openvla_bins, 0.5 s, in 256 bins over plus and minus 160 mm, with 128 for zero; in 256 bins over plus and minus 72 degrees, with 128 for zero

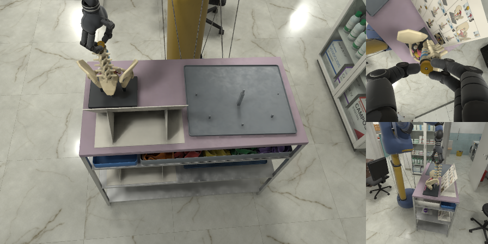R -330 -309 1214, -6 50 86, -56 70 -45, 19, tips 0 -26 159, 15 17 160, -15 15 160. Base. Camera 2159, 6 -50 -86

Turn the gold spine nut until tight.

128 128 128 128 128 128 42 128 120 130 128 135 130 128 136 131 128 128 128
